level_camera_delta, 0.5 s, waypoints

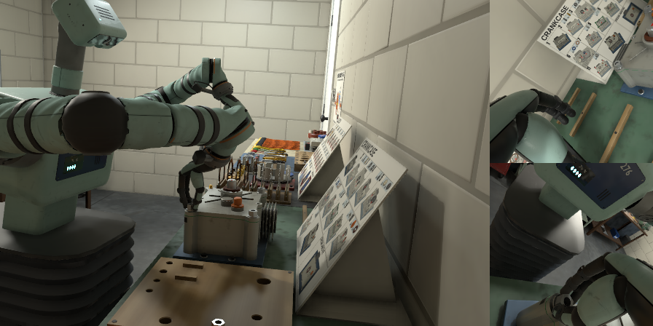R -99 263 901, 0 100 1, -71 0 71, 11, tips 13 27 104, 18 51 105, 3 51 105. L -22 149 1289, 0 100 0, -89 1 46, 66, tips 13 0 105, 20 -79 106, 5 -78 105. Camera 1241, 1 18 98, 100 -6 0

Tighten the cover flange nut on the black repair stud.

R500500500499610500489t501510497i500492498m500494498 L500500500500500500501t500500500i500500500m501500500
